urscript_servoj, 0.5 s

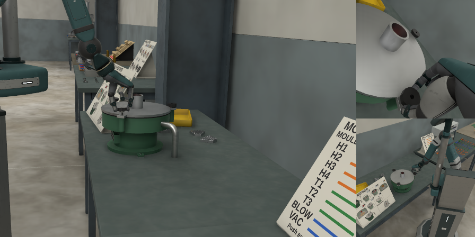R joints -60 26 134 -18 -5, 275 394 185, 5 -3 -100, 44 90 0, 16, tips 15 25 124, 17 69 125, 6 43 68. Torso joints 705. Base. Camera 1327 -569 482, -62 75 -23, 76 64 4
servoj([-1.0453, 0.4578, 2.3461, -0.3068, -0.0934])
rq_move(212)
set_thumb([0.015, 0.025, 0.124])
set_index([0.017, 0.069, 0.125])
set_middle([0.006, 0.043, 0.068])
set_torso([0.705])
set_base([0.000, 0.000, 0.0000])

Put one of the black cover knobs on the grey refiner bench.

servoj([-1.0397, 0.4021, 2.3566, -0.2649, -0.0037])
rq_move(252)
set_thumb([0.018, 0.047, 0.117])
set_index([0.018, 0.047, 0.118])
set_middle([0.006, 0.044, 0.063])
set_base([0.000, 0.000, -0.0001])
